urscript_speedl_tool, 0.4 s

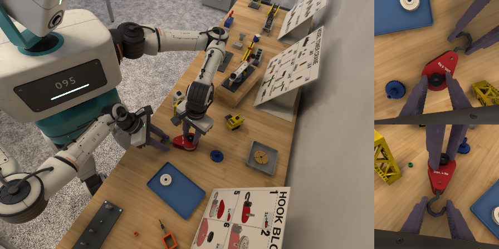R -32 706 378, 61 79 5, 8 0 -100, 42. L 67 671 387, 0 100 0, -76 0 65, 40. Base. Camera 725, 6 83 56, 100 -8 0

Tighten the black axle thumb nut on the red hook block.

speedl(in_tool([0.000, 0.000, 0.000, 0.00, 0.00, 0.00]), a=5) # right
rq_move(187) # right
speedl(in_tool([0.000, 0.000, -0.002, 0.00, 0.00, -1.97]), a=5) # left
rq_move(176) # left
set_base([0.000, 0.000, 0.000])
